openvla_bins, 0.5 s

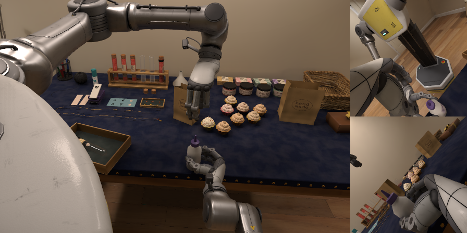R 67 125 862, -63 -36 69, 78 -33 54, 39, tips 14 21 134, 26 76 135, 7 77 136, -11 77 131. L 64 -19 767, 2 87 50, 34 -48 81, 50, tips 13 -18 134, 25 -83 135, 7 -84 135, -11 -43 71. Camera 631, 2 -84 -55

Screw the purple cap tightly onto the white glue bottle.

128 128 128 128 128 128 97 128 100 136 129 143 132 129 136 130 128 133 129 127 128 129 128 128 128 122 128 128 128 128 128 128 128 128 128 128 128 128
